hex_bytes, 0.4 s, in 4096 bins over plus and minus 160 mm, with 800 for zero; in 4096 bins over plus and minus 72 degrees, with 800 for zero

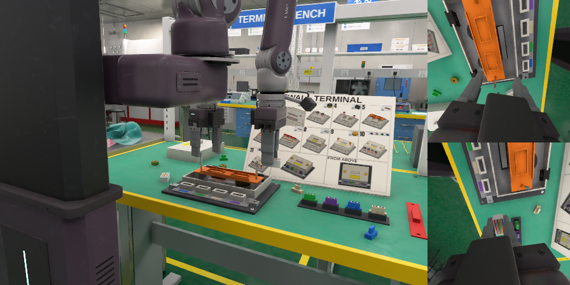R 137 182 692, 2 100 -1, 46 0 89, 21. L -18 202 839, 0 100 -1, -76 0 -65, 66. Base. Camera 308, 0 21 98, 100 -2 0

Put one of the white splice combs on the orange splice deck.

C59AC28917F87FA810FFF461AF48DA8067F2B804B5800800800
